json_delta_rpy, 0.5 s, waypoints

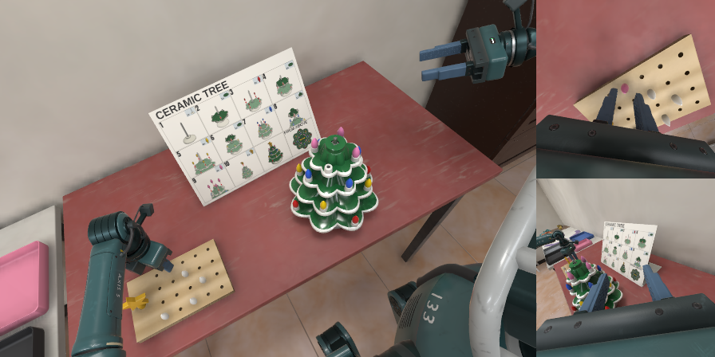R 484 -246 1112, 59 76 -26, 79 -61 0, 56. L 479 463 862, 0 0 -100, -70 -71 0, 28. Base. Camera 128 231 1518, 56 -13 -82, -43 -89 -15

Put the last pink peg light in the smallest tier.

{"right": {"position": {"x": -0.2, "y": 0.0, "z": -0.1}}, "left": {"position": {"x": -0.3, "y": -1.0, "z": -31.6}}}
